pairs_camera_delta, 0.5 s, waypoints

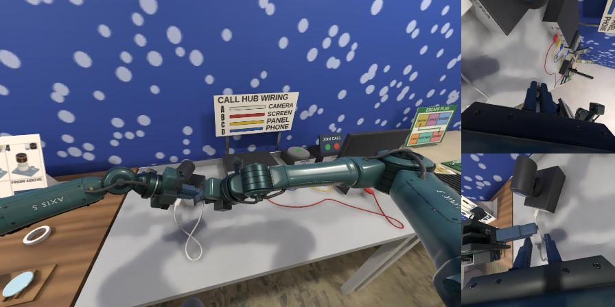R -83 139 465, -66 39 65, 75 31 58, 26. L -104 127 483, 75 31 58, 53 -81 -24, 8. Base. Camera 509, 0 -85 -53

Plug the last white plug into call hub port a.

R: position x=+0 y=+0 z=+0 rotation rx=+0.1 ry=+0.0 rz=+0.0 grip=-26 | L: position x=+0 y=+0 z=+0 grip=-8 | base forward=+0 left=+1 turn_left=+0.0
